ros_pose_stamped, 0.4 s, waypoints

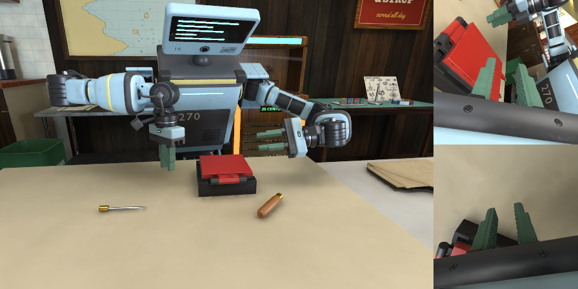R 479 -165 81, 5 -3 -100, -83 -56 -2, 24. L 519 114 149, -28 -95 -14, -66 8 75, 29. Base. Camera 1166 -177 373, -92 22 -32, 23 97 0
right_pose: {position: {x: 0.4794, y: -0.1654, z: 0.0814}, orientation: {x: 0.882, y: -0.471, z: 0.027, w: 0.002}}
right_gripper: {position: 0.0244}
left_pose: {position: {x: 0.5194, y: 0.1141, z: 0.1489}, orientation: {x: 0.664, y: -0.361, z: 0.140, w: 0.640}}
left_gripper: {position: 0.0290}
base: {forward: 0.0000, left: 0.0000, turn_left: 0.000}

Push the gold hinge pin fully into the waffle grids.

right_pose: {position: {x: 0.5156, y: -0.2234, z: 0.0746}, orientation: {x: 0.799, y: -0.602, z: 0.015, w: 0.001}}
left_pose: {position: {x: 0.5414, y: 0.1074, z: 0.1555}, orientation: {x: 0.625, y: -0.462, z: 0.247, w: 0.579}}
left_gripper: {position: 0.0306}
base: {forward: 0.0000, left: -0.0001, turn_left: 0.000}
